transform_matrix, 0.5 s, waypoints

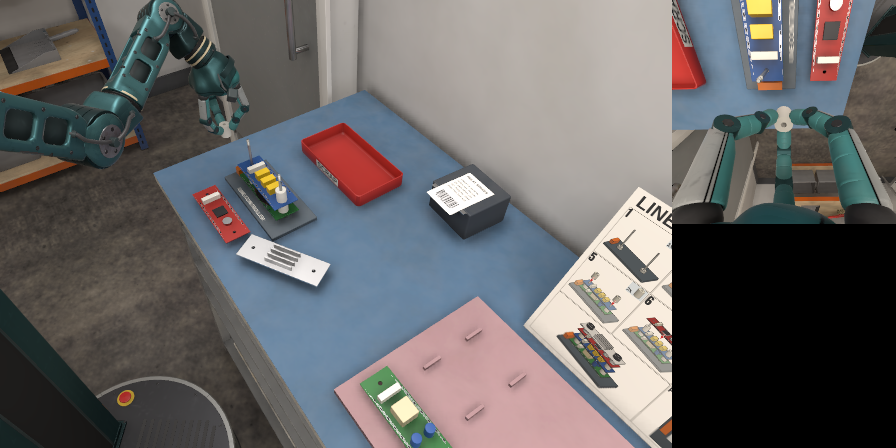R 292 475 148, 0 0 -100, -100 -7 0, 16, tips 0 -17 152, 14 8 151, -14 8 151. Base. Camera 556 -391 790, -2 67 -74, 100 2 -1
matrix: 0.071 -0.997 0.002 0.292 -0.997 -0.071 -0.002 0.475 0.002 -0.002 -1.000 0.148; gripper: 0.016; thumb: 0.000 -0.017 0.152; index: 0.014 0.008 0.151; middle: -0.014 0.008 0.151
base: 0.000 0.000 0.000

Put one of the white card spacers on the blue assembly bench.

matrix: 0.070 -0.998 0.001 0.255 -0.998 -0.070 -0.001 0.491 0.002 -0.001 -1.000 0.040; gripper: 0.001; thumb: 0.000 -0.007 0.148; index: 0.002 0.001 0.145; middle: -0.002 0.002 0.144
